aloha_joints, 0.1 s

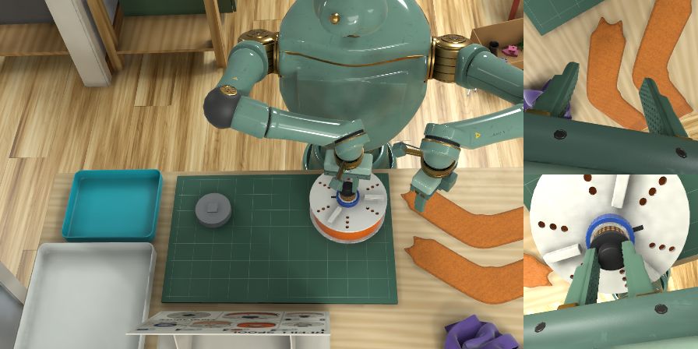R joints 127 10 -107 114 133 -83 124, 376 6 132, 1 0 -100, -7 -100 -1, 25. L joints 128 43 -94 105 155 -122 -19, 466 190 256, 0 0 -100, -83 56 0, 64. Torso joints 253. Base. Camera 1274 23 1571, -53 -14 -83, -12 99 -9
[2.237, 0.742, -1.642, 1.831, 2.703, -2.129, -0.330, 0.58, 2.222, 0.183, -1.864, 1.988, 2.320, -1.442, 2.166, 0.22, 0.253, 0.000, 0.000, 0.000]

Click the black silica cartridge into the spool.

[2.236, 0.742, -1.642, 1.830, 2.703, -2.129, -0.330, 0.58, 2.213, 0.175, -1.871, 1.986, 2.308, -1.436, 2.169, 0.14, 0.253, 0.000, 0.000, 0.000]
